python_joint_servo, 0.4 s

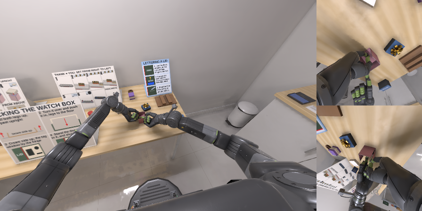R joints 31 33 -55 100 -128 31 -10, 501 0 127, 56 82 15, 9 12 -99, 0, tips 33 78 95, 28 109 122, 5 41 64, -10 38 59, -22 37 55. L joints 48 17 -47 63 76 -75 114, 538 6 84, -2 -97 -26, 0 -26 97, 0, tips 33 -78 95, 29 -109 121, 5 -41 64, -10 -38 58, -22 -37 55. Torso joints 382. Base. Camera 70 -16 654, 67 -13 -73, -20 -98 0
right.servo_j([0.545, 0.573, -0.962, 1.739, -2.233, 0.543, -0.176])
right.gripper.move(0.000)
right.move_thumb(0.033, 0.078, 0.095)
right.move_index(0.028, 0.109, 0.122)
right.move_middle(0.005, 0.041, 0.064)
right.move_ring(-0.010, 0.038, 0.059)
right.move_little(-0.022, 0.037, 0.055)
left.servo_j([0.836, 0.294, -0.815, 1.100, 1.335, -1.307, 1.992])
left.gripper.move(0.000)
left.move_thumb(0.033, -0.078, 0.095)
left.move_index(0.029, -0.109, 0.121)
left.move_middle(0.005, -0.041, 0.064)
left.move_ring(-0.010, -0.038, 0.058)
left.move_little(-0.022, -0.037, 0.055)
torso.move(0.382)
base.move(0.000, 0.000, 0.000)

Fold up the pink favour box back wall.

right.servo_j([0.544, 0.574, -0.967, 1.733, -2.225, 0.543, -0.181])
right.move_thumb(0.033, 0.079, 0.095)
right.move_index(0.029, 0.119, 0.117)
right.move_ring(-0.010, 0.038, 0.058)
right.move_little(-0.022, 0.037, 0.054)
left.servo_j([0.826, 0.275, -0.819, 1.069, 1.325, -1.286, 1.973])
left.move_thumb(0.034, -0.078, 0.095)
left.move_index(0.029, -0.110, 0.121)
left.move_middle(0.005, -0.040, 0.064)
left.move_little(-0.021, -0.037, 0.055)
